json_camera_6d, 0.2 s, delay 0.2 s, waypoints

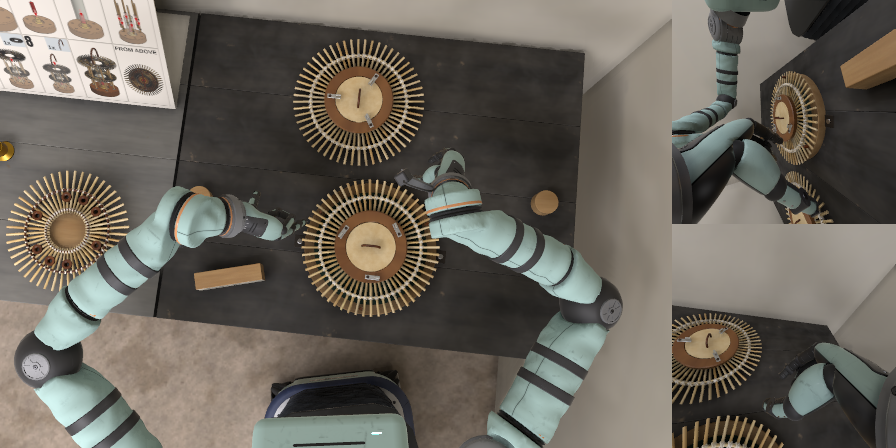R 152 -93 1034, -39 -1 92, 65 -72 27, 19, tips 13 18 105, 13 61 105, 5 36 62. L -96 -25 1038, 25 -42 87, -86 -52 -1, 55, tips 13 7 104, 13 -85 105, 5 -36 63. Base. Camera 1137, 0 -13 -99
{"right": {"position": [0.152, -0.093, 1.034], "rotation": [-0.657, -0.699, -0.283, 0.645, -0.715, 0.270], "gripper": 0.019, "thumb": [0.013, 0.018, 0.105], "index": [0.013, 0.061, 0.105], "middle": [0.005, 0.036, 0.062]}, "left": {"position": [-0.096, -0.025, 1.038], "rotation": [-0.453, 0.745, 0.490, -0.857, -0.516, -0.007], "gripper": 0.055, "thumb": [0.013, 0.007, 0.104], "index": [0.013, -0.085, 0.105], "middle": [0.005, -0.036, 0.063]}, "base": [0.000, 0.000, 0.000]}

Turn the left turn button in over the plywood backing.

{"right": {"position": [0.225, -0.162, 1.038], "rotation": [-0.327, -0.895, -0.303, 0.820, -0.428, 0.380], "gripper": 0.019, "thumb": [0.012, 0.018, 0.105], "index": [0.012, 0.061, 0.105], "middle": [0.005, 0.036, 0.062]}, "left": {"position": [-0.037, -0.024, 1.030], "rotation": [-0.738, 0.564, 0.371, -0.672, -0.667, -0.322], "gripper": 0.055, "thumb": [0.013, 0.007, 0.104], "index": [0.013, -0.085, 0.105], "middle": [0.005, -0.036, 0.063]}, "base": [0.000, -0.001, 0.000]}
